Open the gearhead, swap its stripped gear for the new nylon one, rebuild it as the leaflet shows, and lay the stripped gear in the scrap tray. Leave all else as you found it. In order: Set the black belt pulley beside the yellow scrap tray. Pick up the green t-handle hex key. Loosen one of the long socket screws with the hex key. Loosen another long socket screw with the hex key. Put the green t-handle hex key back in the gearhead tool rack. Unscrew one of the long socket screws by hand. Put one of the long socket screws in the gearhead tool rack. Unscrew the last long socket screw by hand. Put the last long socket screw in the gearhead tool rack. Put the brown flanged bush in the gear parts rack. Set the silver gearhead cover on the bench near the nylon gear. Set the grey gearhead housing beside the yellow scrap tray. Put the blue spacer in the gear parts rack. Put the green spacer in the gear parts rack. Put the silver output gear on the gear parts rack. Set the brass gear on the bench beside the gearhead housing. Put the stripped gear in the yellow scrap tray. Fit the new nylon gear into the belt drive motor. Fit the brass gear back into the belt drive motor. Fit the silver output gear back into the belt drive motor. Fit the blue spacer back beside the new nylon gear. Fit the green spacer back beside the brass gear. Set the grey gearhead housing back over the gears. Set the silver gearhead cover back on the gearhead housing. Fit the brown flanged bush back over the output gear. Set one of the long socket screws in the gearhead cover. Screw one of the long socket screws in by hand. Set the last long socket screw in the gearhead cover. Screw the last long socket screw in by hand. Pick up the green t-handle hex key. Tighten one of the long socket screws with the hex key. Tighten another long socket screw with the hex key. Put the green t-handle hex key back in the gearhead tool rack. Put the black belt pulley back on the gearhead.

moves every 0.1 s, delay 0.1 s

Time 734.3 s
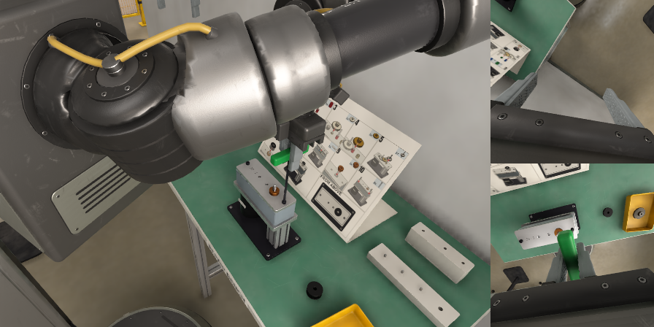C543 R523616370500600500553500415017e567522337 L458579481500600500417500556110e399505466

hold
R501502499
hold
hold
R500501500
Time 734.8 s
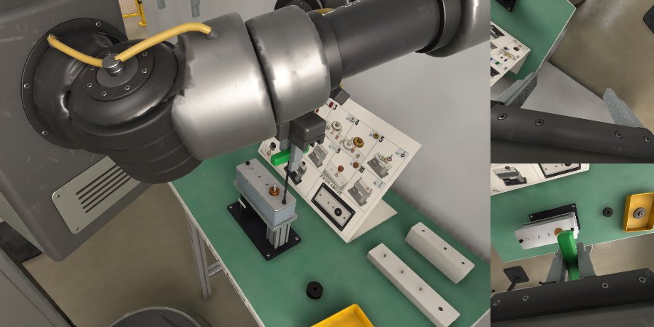C543 R523616370499600500553500415017e568522336 L458579481500600500417500556110e399505466

hold
hold
R500502500
hold
R500501500
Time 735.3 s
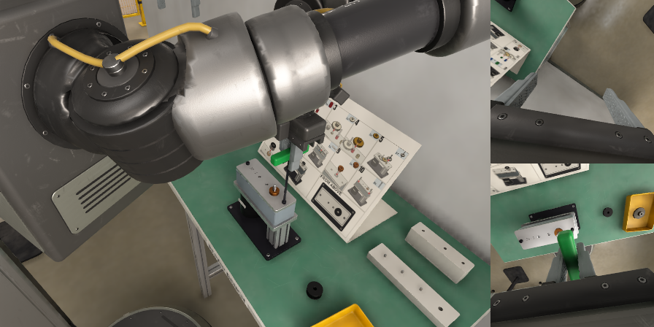C543 R523616370500600500553500415017e568522337 L458579481500600500417500556110e399505466

hold
hold
R500502500
hold
R500501500
hold
